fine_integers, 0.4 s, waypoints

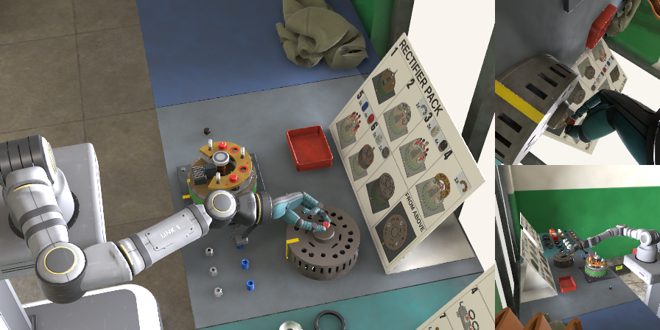R 618 -194 91, 73 -62 -28, 65 76 0, 4, tips 13 28 105, 13 51 106, 5 37 56. Base. Camera 315 -1001 1279, 12 64 -76, 98 -21 -2
61759,-19418,9071,6511,17681,-4836,399,1329,2760,10454,1331,5095,10587,497,3742,5578,0,0,0

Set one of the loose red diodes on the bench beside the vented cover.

61755,-19490,8127,6512,17682,-4837,0,1387,3204,10340,1398,4573,10453,500,3641,5674,1,-4,0
